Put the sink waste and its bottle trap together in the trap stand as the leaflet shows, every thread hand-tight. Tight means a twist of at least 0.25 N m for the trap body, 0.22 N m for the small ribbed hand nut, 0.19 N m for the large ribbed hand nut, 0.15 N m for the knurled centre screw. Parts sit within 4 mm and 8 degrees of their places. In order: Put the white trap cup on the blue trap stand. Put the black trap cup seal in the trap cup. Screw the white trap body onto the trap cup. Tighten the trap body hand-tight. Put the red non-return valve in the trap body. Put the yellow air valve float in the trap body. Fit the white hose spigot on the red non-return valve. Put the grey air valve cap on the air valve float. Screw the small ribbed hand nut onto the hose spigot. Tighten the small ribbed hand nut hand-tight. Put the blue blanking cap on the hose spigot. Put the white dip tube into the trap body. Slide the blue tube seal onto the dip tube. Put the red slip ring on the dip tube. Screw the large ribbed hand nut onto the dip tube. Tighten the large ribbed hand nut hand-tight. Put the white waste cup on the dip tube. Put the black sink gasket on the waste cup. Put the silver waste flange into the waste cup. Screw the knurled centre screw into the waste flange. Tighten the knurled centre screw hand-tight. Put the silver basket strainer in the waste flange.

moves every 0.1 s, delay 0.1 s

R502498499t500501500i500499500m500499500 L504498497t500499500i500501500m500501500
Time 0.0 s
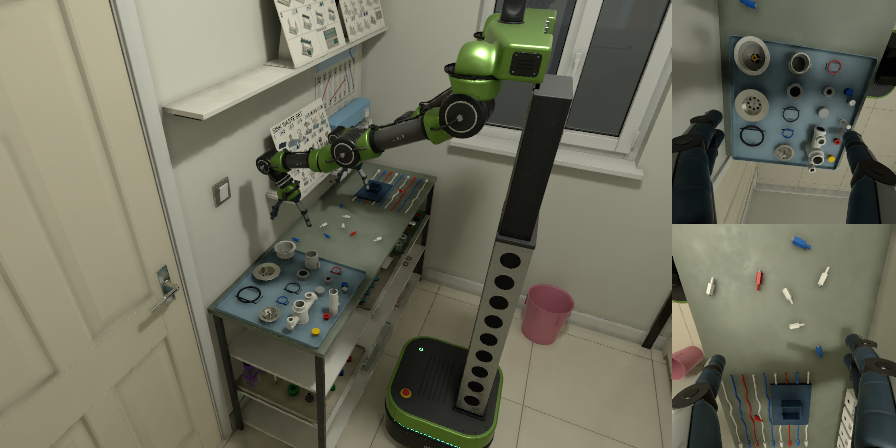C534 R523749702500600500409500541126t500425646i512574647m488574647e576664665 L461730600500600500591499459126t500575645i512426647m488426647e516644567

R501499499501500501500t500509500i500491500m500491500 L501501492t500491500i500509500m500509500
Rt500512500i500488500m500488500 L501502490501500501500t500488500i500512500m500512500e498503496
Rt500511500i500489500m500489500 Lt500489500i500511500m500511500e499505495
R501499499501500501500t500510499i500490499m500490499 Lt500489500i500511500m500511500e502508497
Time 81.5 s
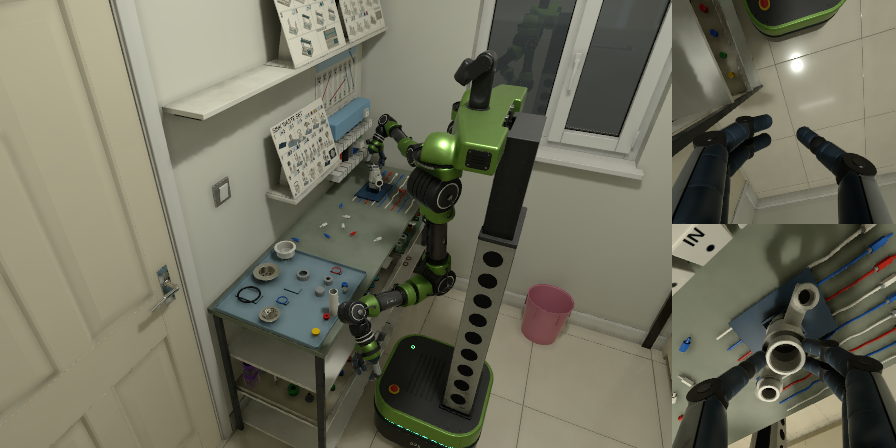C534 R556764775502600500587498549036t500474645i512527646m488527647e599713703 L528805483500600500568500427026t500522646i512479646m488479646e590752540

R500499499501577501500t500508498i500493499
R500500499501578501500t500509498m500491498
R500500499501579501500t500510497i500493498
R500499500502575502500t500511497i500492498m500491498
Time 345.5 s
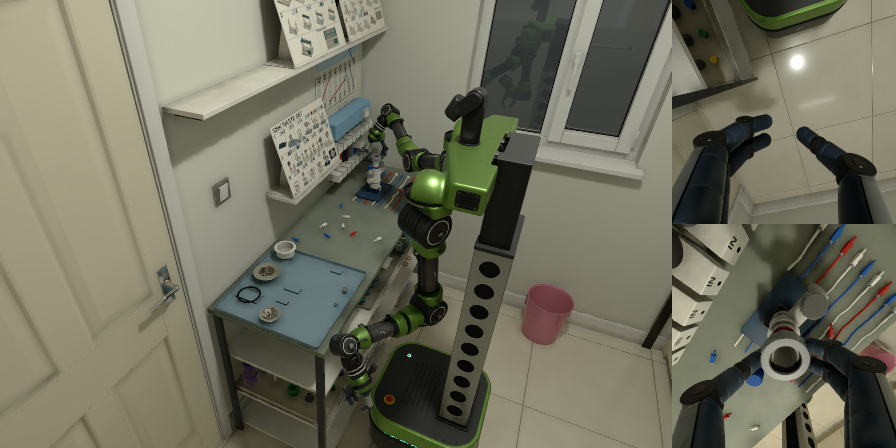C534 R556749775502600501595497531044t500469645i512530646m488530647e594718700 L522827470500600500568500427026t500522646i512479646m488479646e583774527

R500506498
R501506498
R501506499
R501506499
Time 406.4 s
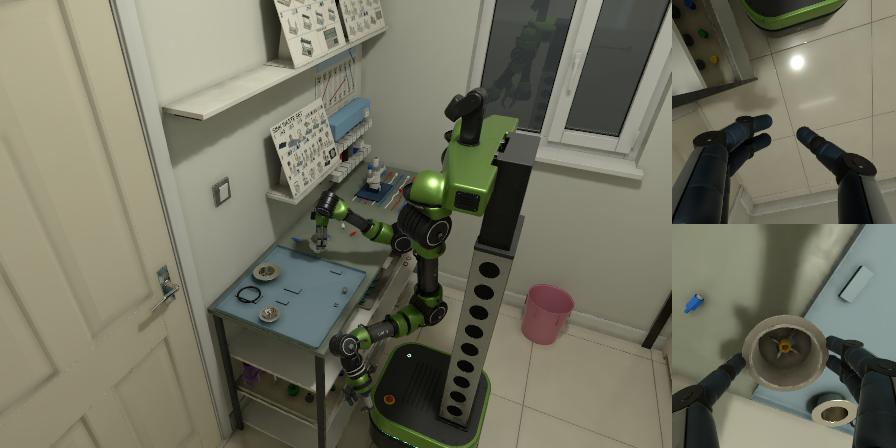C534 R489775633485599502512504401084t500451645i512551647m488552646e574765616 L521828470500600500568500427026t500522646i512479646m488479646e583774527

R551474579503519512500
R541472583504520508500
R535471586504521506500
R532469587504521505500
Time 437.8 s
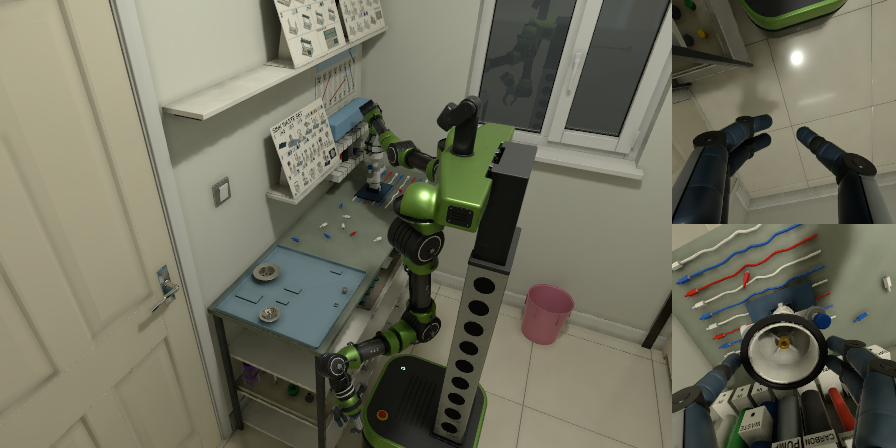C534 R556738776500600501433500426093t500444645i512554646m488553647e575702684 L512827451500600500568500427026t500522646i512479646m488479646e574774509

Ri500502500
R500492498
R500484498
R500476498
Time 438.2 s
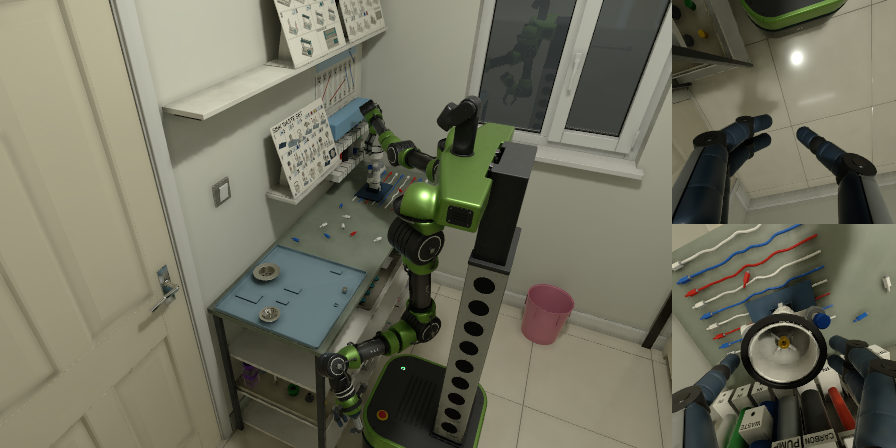C534 R556737776500600501433500426097t500442645i512556646m488556647e575702684 L512827451500600500568500427026t500522646i512479646m488479646e574774509

R501473498499500500500
R501477498
hold
hold
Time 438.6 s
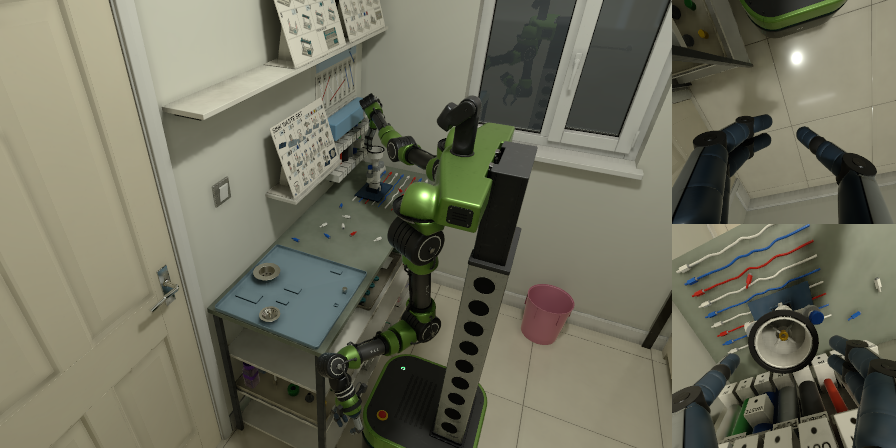C534 R556730776500600500433500426097t500442645i512556646m488556647e574697685 L512827451500600500568500427026t500522646i512479646m488479646e574774509

hold
hold
R509498493t500499500i500501500m500502500
R516499485500501500500t500491500i500510500m500510500
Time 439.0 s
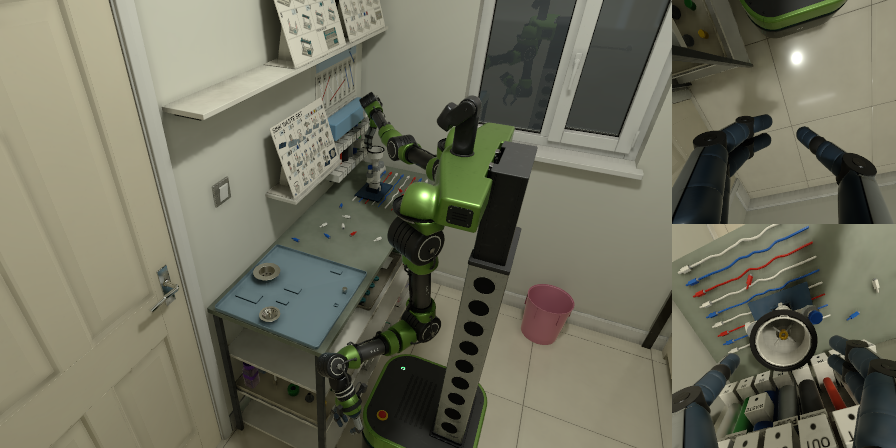C534 R556729776500600500433500426097t500442645i512556646m488556647e574696685 L512827451500600500568500427026t500522646i512479646m488479646e574774509

R517504469t500489500i500512500m500512500
R514510453500500499500
R503516437500497499500
R490520425500494499500
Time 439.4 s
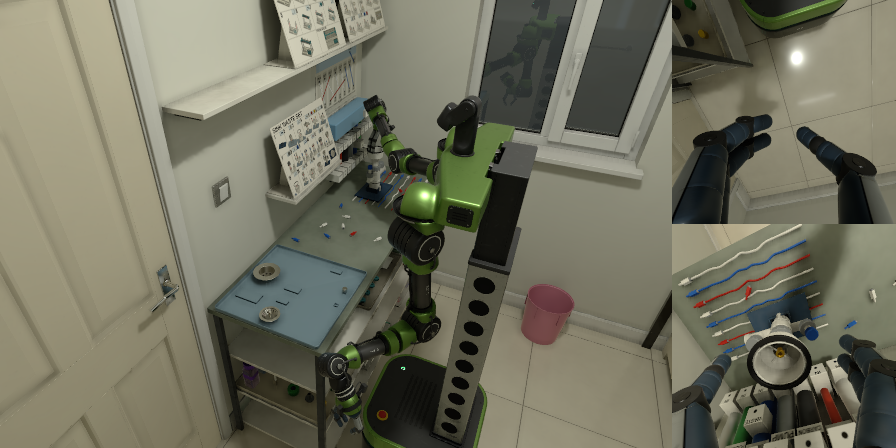C534 R560731766500600500432500426119t500431645i512568646m488568647e576710682 L512827451500600500568500427026t500522646i512479646m488479646e574774509

R480523417503492501500t500499500
R475525413507490503500
R474526412511489505500
R474527411515488507500
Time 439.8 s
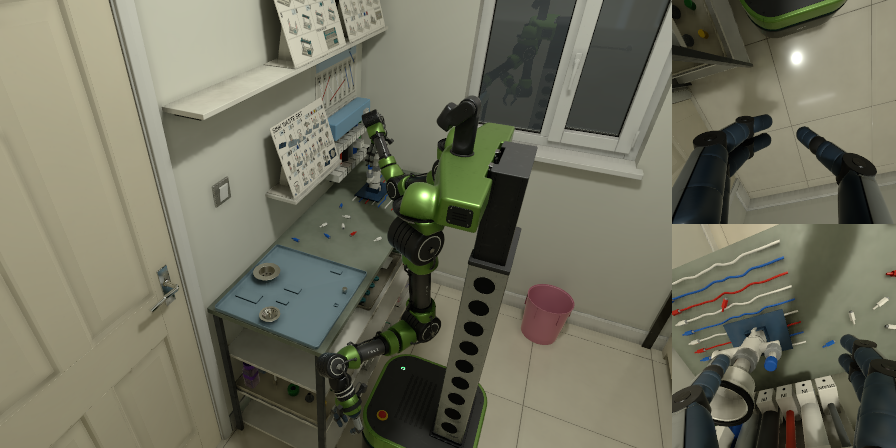C534 R554738742498600506439504421121t500430645i512568646m488568647e575735668 L512827451500600499568499427026t500522646i512479646m488479646e574774509

R474526412515487507500
R473526412512486506500
R471525414508485504500
R469525415504484503500
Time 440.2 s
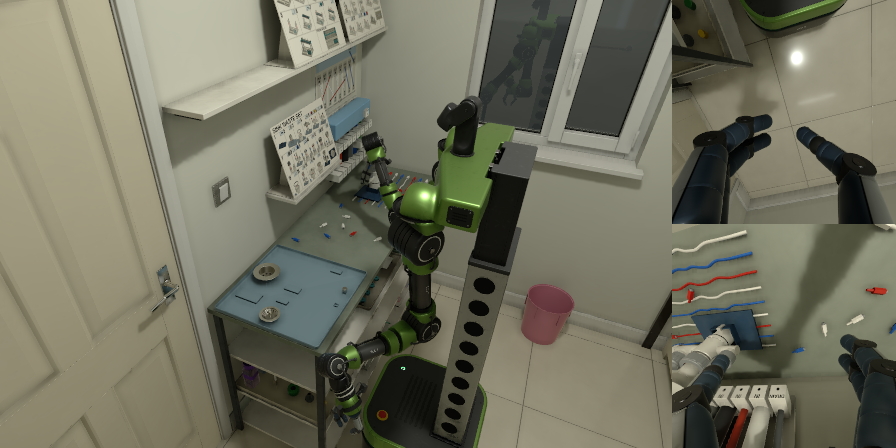C534 R545747715490597521450513414121t500430645i512568646m488568647e576757645 L512827451500600500568499427026t500522646i512479646m488479646e574774509

R466524417501482502500
R463523418500481501500
R460522419498480499500
R458522421497478497500
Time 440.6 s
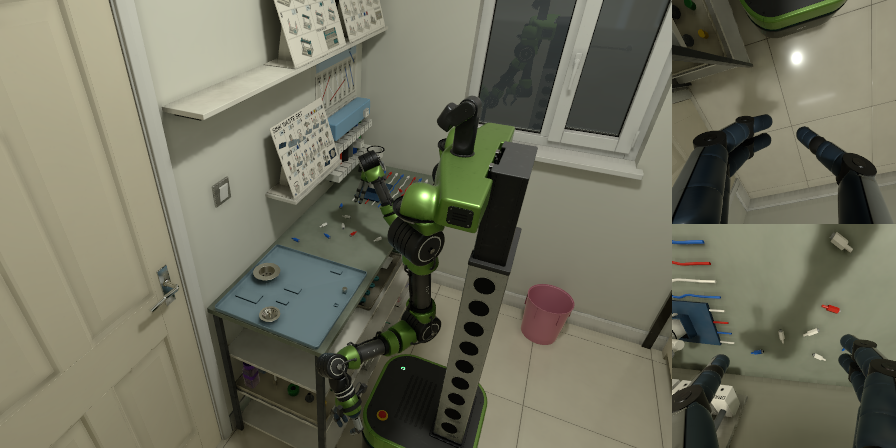C534 R534754689484596521467515407121t500430645i512568646m488568647e580767625 L512827451500600500568499427026t500522646i512479646m488479646e574774509

R454521422496477497500
R452520424496476497500
R448518425496476496500
R446517426495476494500
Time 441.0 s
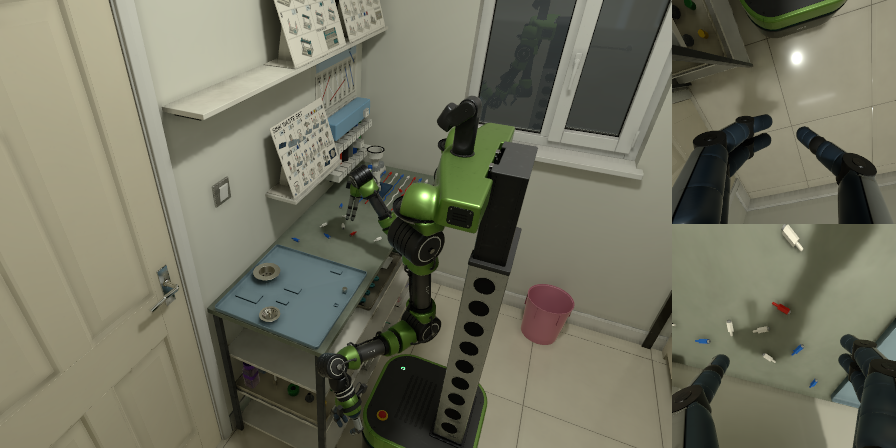C534 R520761665483598514491512401121t500430645i512568646m488568647e581770614 L512828451500600500568499427026t500522646i512479646m488479646e574774509

R442516428494477490500
R439515430492478486500
R437514432493478485500
R436513433495479489500
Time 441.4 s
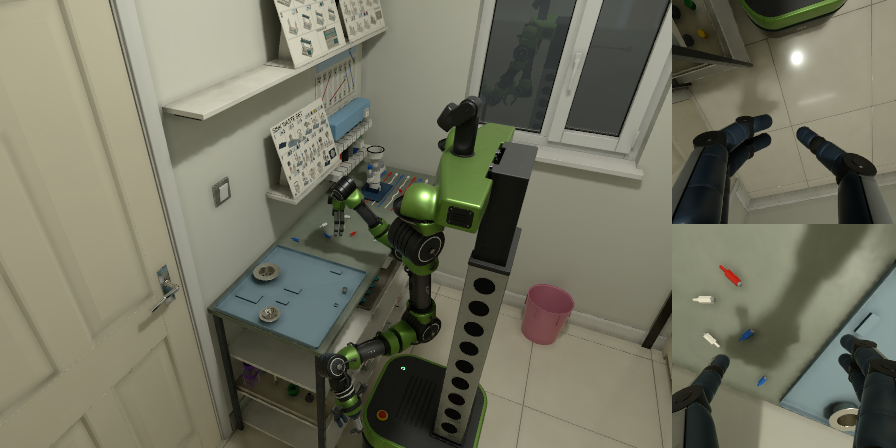C534 R502766643493600505516506401121t500430645i512568646m488568647e574768608 L512828451500600500568500427026t500522646i512479646m488479646e574774509

R435512434497480494500
R434510435498482498500
R433510436499483500500
R432510437499484500500
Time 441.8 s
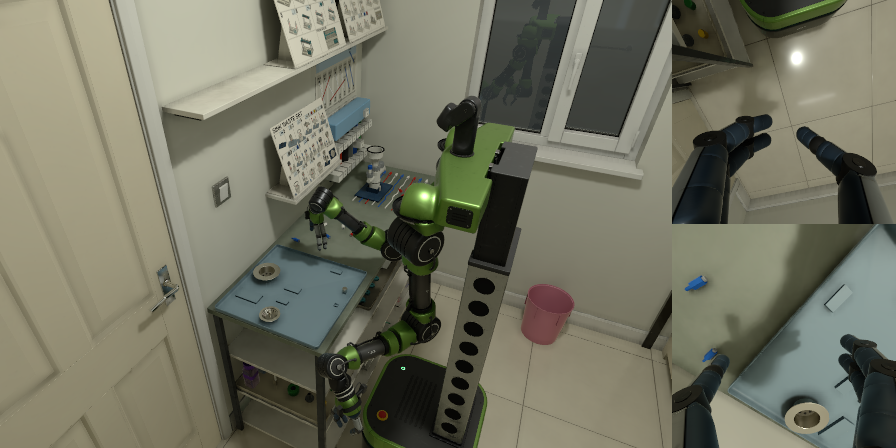C534 R481770623501600501536501407121t500430645i512568646m488568647e561763602 L512828451500600500568500427026t500522646i512479646m488479646e574774509

R431510437499485501500
R431509438499486501500
R432509438499487501500
R432509438499488501500
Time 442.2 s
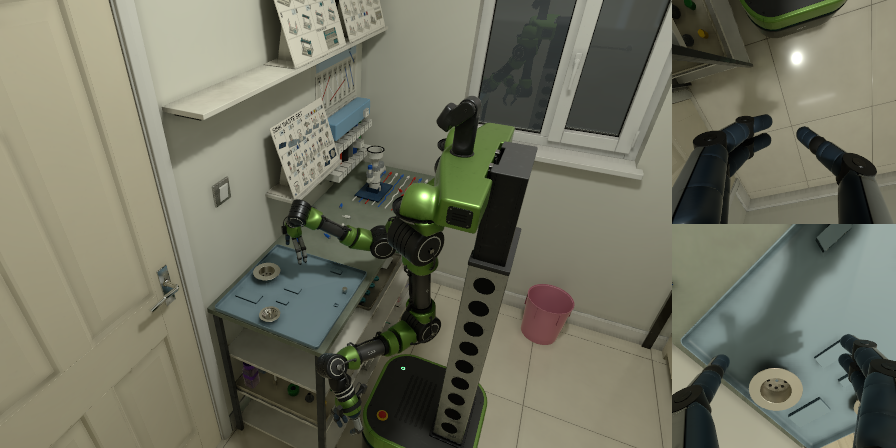C534 R460773604501600501551500414121t500430645i512568646m488568647e548754595 L512828451500600500568500427026t500522646i512479646m488479646e574774509

R435508457
R440507488500498502500
R454509512500502502500
R470513522
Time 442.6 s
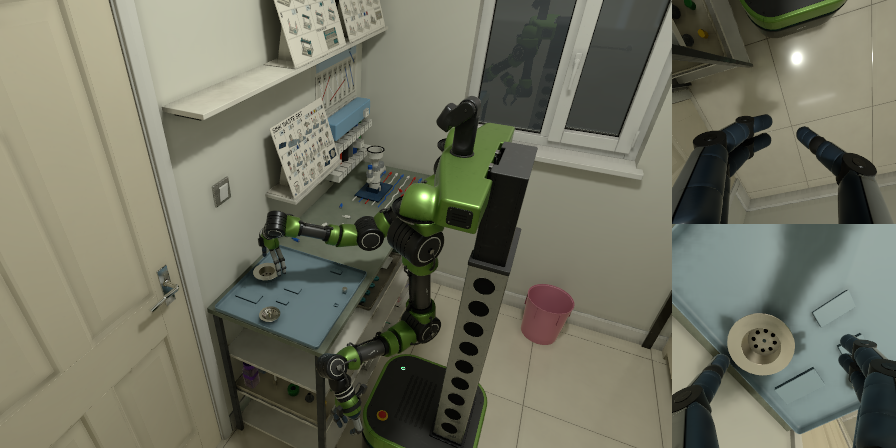C534 R439776592502600501557500418121t500430645i512568646m488568647e534739588 L512828451500600500568500427026t500522646i512479646m488479646e574774509

R485513518499502502500
R494509511
hold
hold
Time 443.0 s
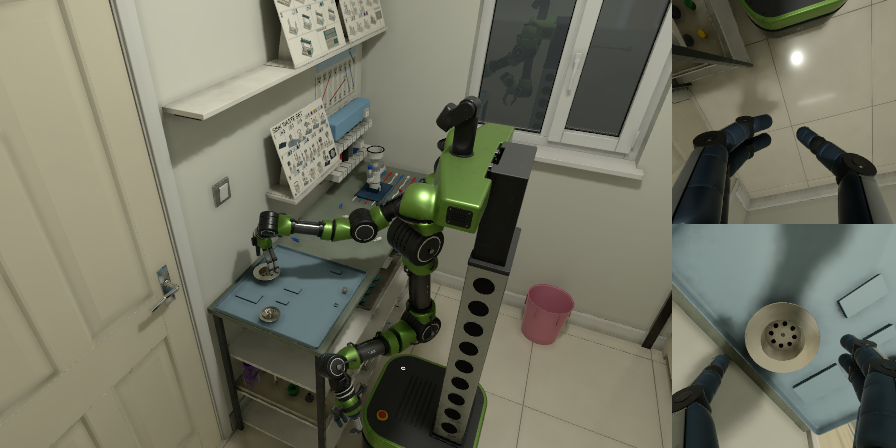C534 R434780598500600500555500417121t500430645i512568646m488568647e529732591 L512828451500600500568500427026t500522646i512479646m488479646e574774509

hold
hold
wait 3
R502499502
hold
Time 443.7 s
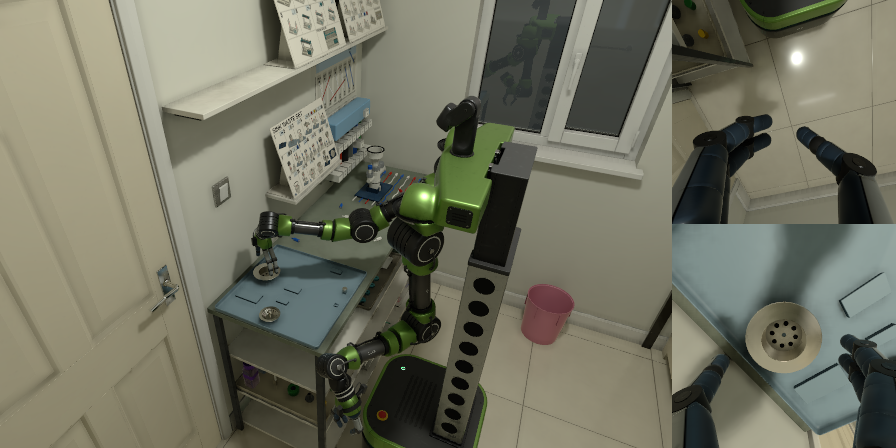C534 R433780598500600500555500417121t500430645i512568646m488568647e529732591 L512828451500600500568500427026t500522646i512479646m488479646e574774509

hold
hold
hold
R501506501500501500500
R500513501
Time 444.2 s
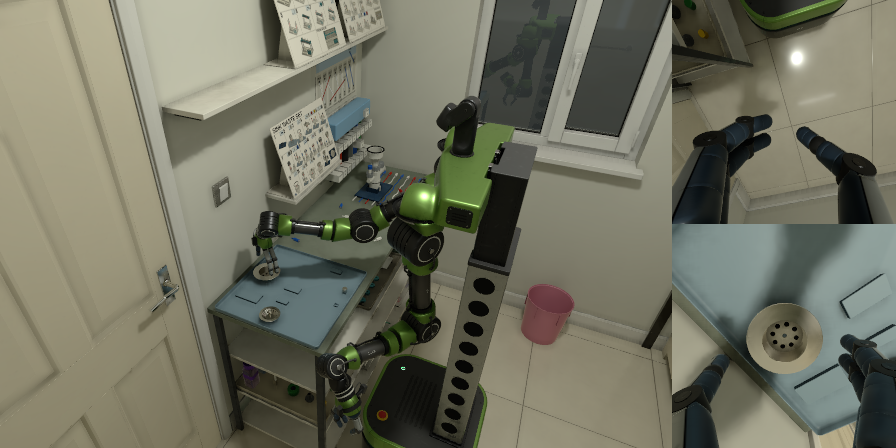C534 R434780598500600500555500417121t500430645i512568646m488568647e529732591 L512828451500600500568500427026t500522646i512479646m488479646e574774509

R500521501
R501524501
R501525501
R502522500
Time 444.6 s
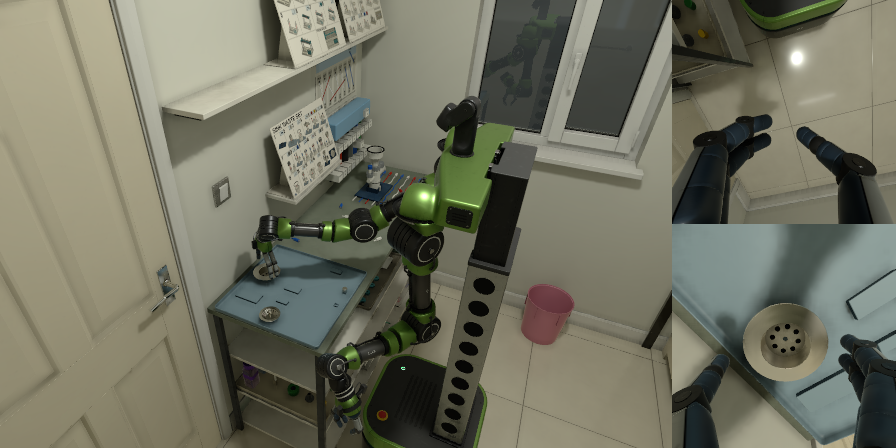C534 R433786598500600500554500416121t500430645i512568646m488568647e529732591 L512828451500600500568500427026t500522646i512479646m488479646e574774509

R501515500
hold
hold
hold
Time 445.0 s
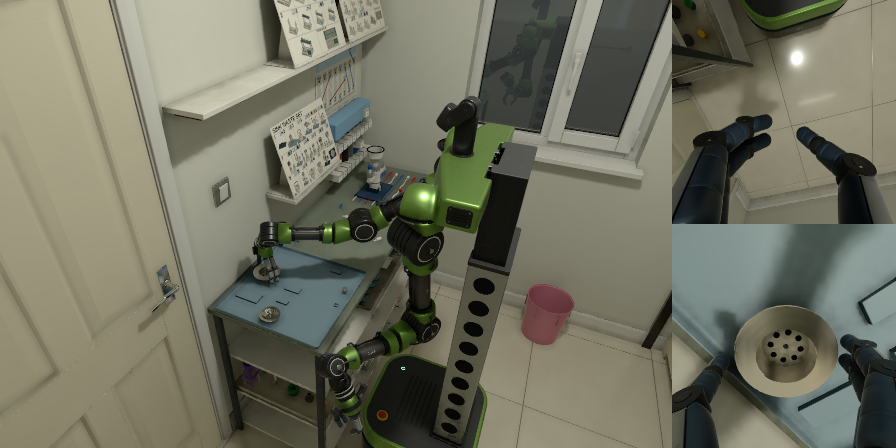C534 R433792598500600500554500416121t500430645i512568646m488568647e529731591 L512828451500600500568500427026t500522646i512479646m488479646e574774509

hold
Rt500505500i500495500m500496500
Rt500506500i500494500m500495500
Rt500506500
Rt500506500i500495500m500496500
Rt500506500i500494500m500496500
